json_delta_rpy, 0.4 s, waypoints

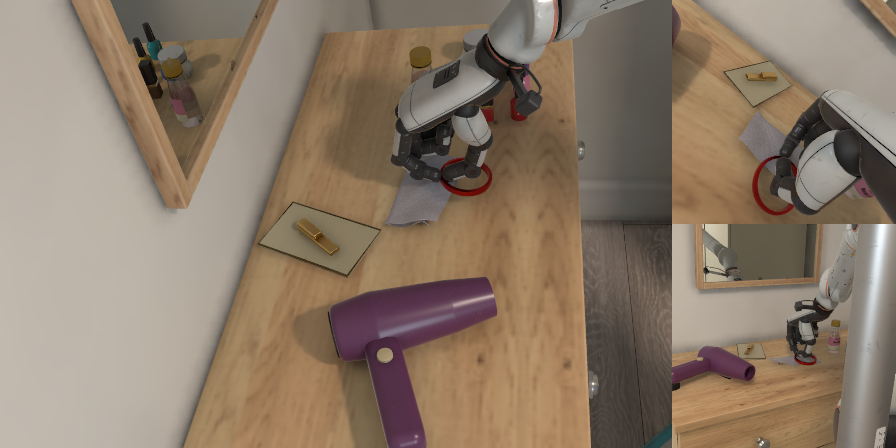R 583 -205 929, 1 -1 -100, 100 -3 1, 0, tips 24 55 155, 26 77 157, 9 62 94, -14 59 84, -31 58 76. Camera 456 592 1664, 25 -67 -70, -97 -18 -17

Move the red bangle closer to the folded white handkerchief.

{"arm": {"position": {"x": -39.4, "y": 5.1, "z": -8.7}, "rotation": {"roll": 0.2, "pitch": 0.6, "yaw": 0.1}, "thumb": {"thumb_x": 1.1, "thumb_y": 5.5, "thumb_z": -3.1}, "index": {"index_x": 1.2, "index_y": -5.2, "index_z": -3.1}, "middle": {"middle_x": 0.0, "middle_y": 1.4, "middle_z": -3.6}, "ring": {"ring_x": 0.1, "ring_y": 1.3, "ring_z": -4.2}, "little": {"little_x": -0.1, "little_y": 1.0, "little_z": -2.6}}}
